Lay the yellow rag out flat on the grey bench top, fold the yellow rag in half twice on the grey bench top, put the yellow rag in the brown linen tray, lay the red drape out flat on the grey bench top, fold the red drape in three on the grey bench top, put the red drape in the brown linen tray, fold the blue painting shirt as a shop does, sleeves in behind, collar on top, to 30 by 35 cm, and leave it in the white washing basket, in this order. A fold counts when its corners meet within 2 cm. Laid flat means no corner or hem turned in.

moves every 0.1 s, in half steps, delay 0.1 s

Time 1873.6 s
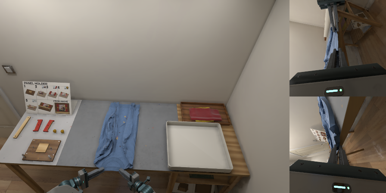C544 R460832400429527565498591460003e565806294 L430832402578527557498591460003e313805308

L500500497
hold
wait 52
R500496494 L500494497
R500490492 L500486494
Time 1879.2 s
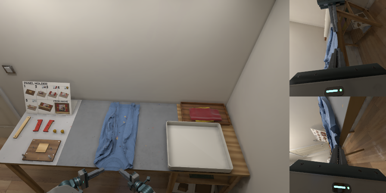C544 R460832400429527565498592460003e565806294 L430832401578527557498592460003e313805308

R499478489 L498476490
R501466487 L501466487
R499456489 L499458489
R500452492 L501454493
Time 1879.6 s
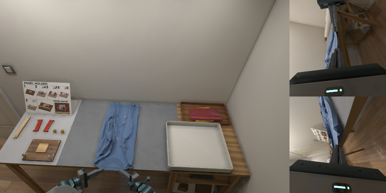C544 R460828398429528565498591459003e565806292 L430827400578527557498591459003e313805306

R500450497 L500452497
R500452500 L499452501
R500452500 L499452501
R500450500 L497450503
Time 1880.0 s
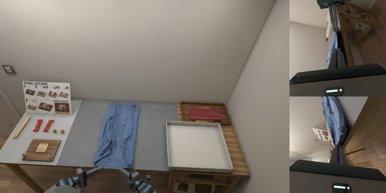C544 R460821398429528565498591459003e565806292 L430821400578527557498591459003e313804306

R500452500 L500450503
R500452503 L501450501
R499454504 L502452504
R499454507 L502452507
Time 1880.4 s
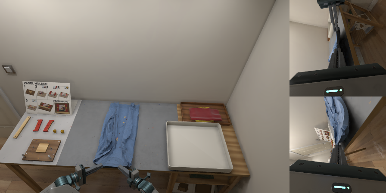C544 R460813399429528565498591459003e565806294 L430812401578527557498591459003e313804308

R499456510 L502454510
R499456513 L502454513
R499456516 L502456515
R499458516e500494533 L499460516
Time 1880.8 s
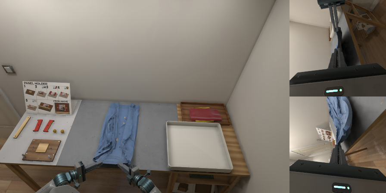C544 R460806401429528565498591459003e564806297 L430805403578527557498591459003e313804312

R501464514 L501466514
R503474511 L499476510
L500484506
hold
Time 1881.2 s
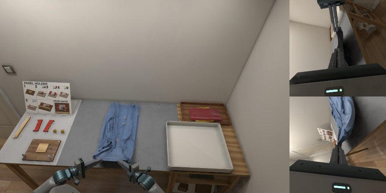C544 R460801403429527565498591459003e565805301 L430801405578527557498591459003e313803315

hold
R499498499
hold
L500498497
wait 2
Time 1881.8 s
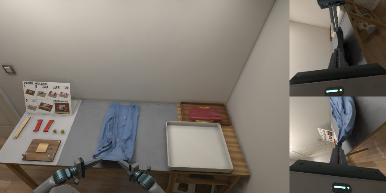C544 R460801404429527565498591459003e565805301 L430801406578527557498591459003e313803316

R502496504 L500496503
R501494511 L501496511
R502492521 L501494523
R503492530 L501494531
R505490537 L502492537
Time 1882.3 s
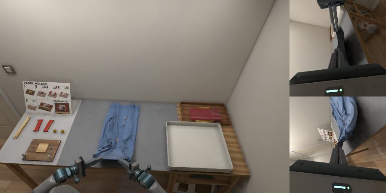C544 R460801407429527565498591459003e565805304 L430800409578527557498591460003e314802318

R506490538 L500492538
R505490539 L501490541
R502490540 L501490541e499484543
R499488543 L501488541
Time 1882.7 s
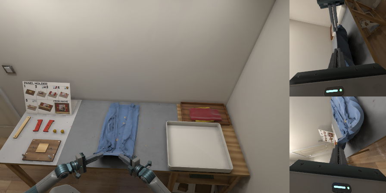C544 R461799412429527565498591459003e565804309 L430799415578527557498591459003e315801323

R498488544 L501488541
R499488543 L501488541
R503488538 L502488540
R504490531 L500490533
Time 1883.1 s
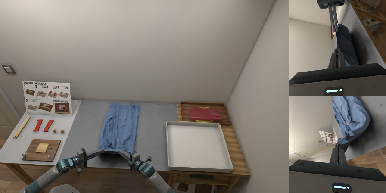C544 R460798420429527565498591459003e564803315 L431798422578527557498591459003e315799329

R504492522 L502494521
L502496513
hold
L500498500
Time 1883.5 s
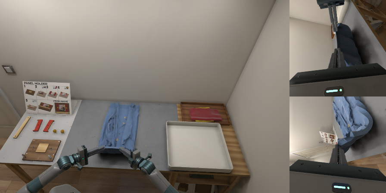C544 R461797424429527565498591459003e564801319 L431797426578527557498591459003e316798333

hold
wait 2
R500500492 L499498489
R499502480 L500500479
R497506465 L500502465
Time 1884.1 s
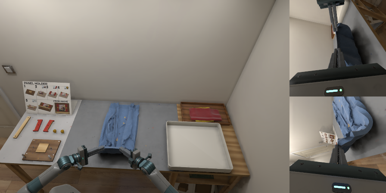C544 R461797423429527565498591459003e564801318 L431797425578527557498591459003e316798333

R498510452 L501504452
R497512443 L499508445
R497516441e508510450 L500514441
R497520441 L497518441
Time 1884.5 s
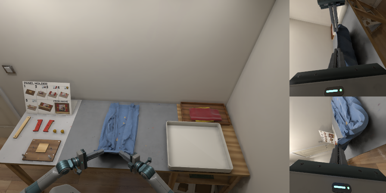C544 R461799415429527565498591459003e565803311 L431798417578527557498591459003e315800326

R497524443 L497522443
R497528446 L496528445
R496532451 L495534449
R496538453 L498540452
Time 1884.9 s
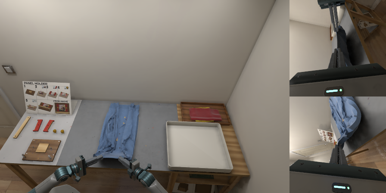C544 R460803407429527565498591459003e565804305 L430802409578527557498591459003e314802319

R496542456 L499544456
R497546459 L501546457
R500546462 L498548460
R498548463 L498550463
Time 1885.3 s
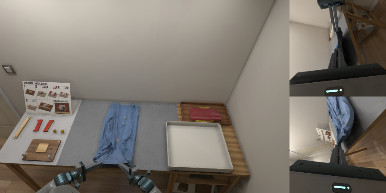C544 R460811400429527565498591459003e565806295 L430811401578527557498591460003e313804309

R500548465 L498552466
R500550467e486510453 L497552468e506510454
R500550470 L496552469
R499550469 L497552470
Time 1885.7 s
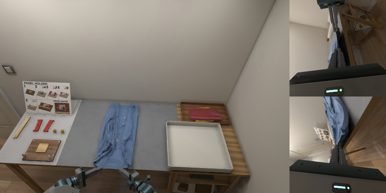C544 R460819395429527565498591459003e564806289 L430818397578527557498591460003e313805304

R499550469 L499552472
R500552470 L499552472
R500552470 L497550473
R500544476e492504473 L496542478
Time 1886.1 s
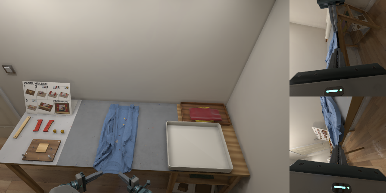C544 R459828390429527565498591459003e563807282 L429828392578527557498591460003e313805297

R499532483 L498530485
R499518489 L498518490
Le504504493
L500502497
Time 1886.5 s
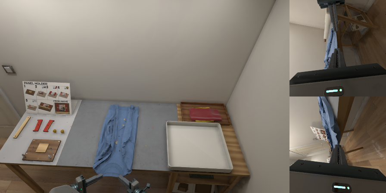C544 R459832388429527565498591460003e562808280 L429832390578527557498591460003e313805296

hold
hold
hold
R499498499500500500527 L499498499500500500527
hold
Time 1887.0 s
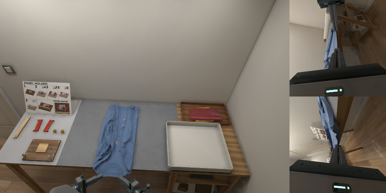C544 R459832388429527565498591459003e562808280 L429832390578527557498591460003e314806295

hold
R501498499 L501498499
hold
hold
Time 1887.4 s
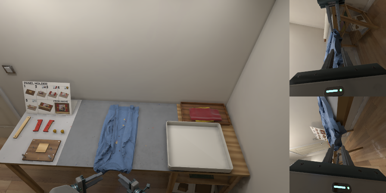C544 R459832388429527565498591459030e562808280 L429832390578527557498591459030e314806295

hold
hold
hold
hold
